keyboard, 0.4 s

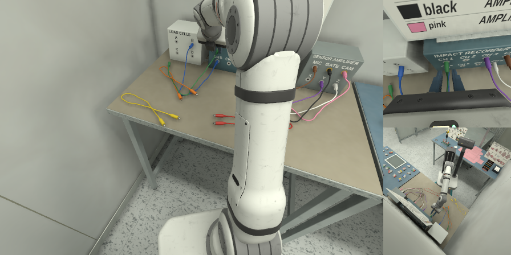R 104 359 740, 25 78 58, 92 0 -39, 22. Base. Head -10 49. Camera 475, 0 76 65, 100 0 0

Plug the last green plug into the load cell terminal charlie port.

> a70 r10 s35 k4 q5 j2
